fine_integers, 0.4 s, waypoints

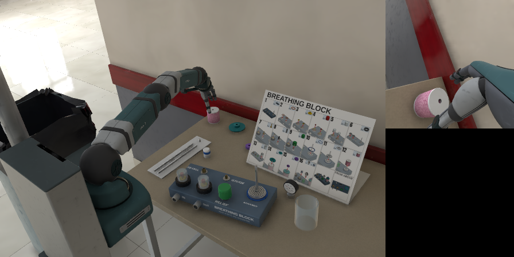R 819 258 89, 9 -15 -98, 85 52 0, 96, tips 15 -12 123, 21 106 124, 4 106 125. Base. Camera -354 -816 996, 58 61 -54, 66 -74 -12
81892,25775,8897,14615,26052,-1302,9600,1503,-1213,12302,2104,10568,12420,415,10604,12531,0,0,0

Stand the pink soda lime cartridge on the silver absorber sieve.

82100,25405,7585,14616,26049,-1302,8726,1502,-379,12459,2096,9600,12518,417,9747,12528,-2,1,0
